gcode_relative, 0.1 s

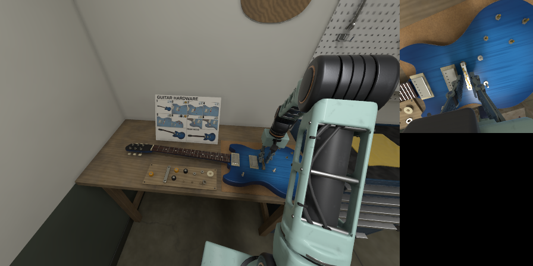R 535 -52 85, 0 0 -100, 8 -100 0, 21. Base. Head 15 42. Camera 1 157 687, 72 19 -67, 26 -97 0

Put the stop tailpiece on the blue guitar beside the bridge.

G91 G1 X-0.2 Y-0.3 Z0.9
